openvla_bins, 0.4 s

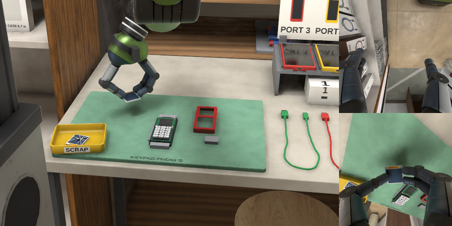R -90 -38 1164, 1 88 48, 88 -24 42, 24, tips 0 -21 129, 12 20 131, -12 20 131. L -705 -62 1154, 1 88 47, -21 46 -86, 126, tips 0 75 145, 12 -74 147, -12 -74 147. Camera 570, -1 -88 -47

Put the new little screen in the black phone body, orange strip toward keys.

136 131 124 128 76 99 18 128 128 128 128 128 128 128 128 128 128 128 128 128 128 128 255 128 128 128 128 128 128 128 128 128
